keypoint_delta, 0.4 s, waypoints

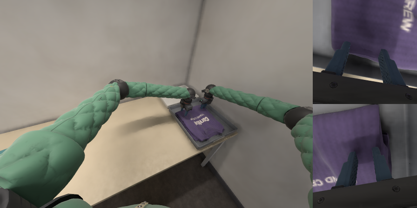R 447 689 737, -2 100 5, 92 0 39, 26. L 241 666 647, -2 100 5, 38 5 -92, 49. Base. Camera 744, 0 66 75, 100 0 0

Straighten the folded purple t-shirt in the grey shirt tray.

R498528502500500500500500500 L502548507500500502500500502 B500500500
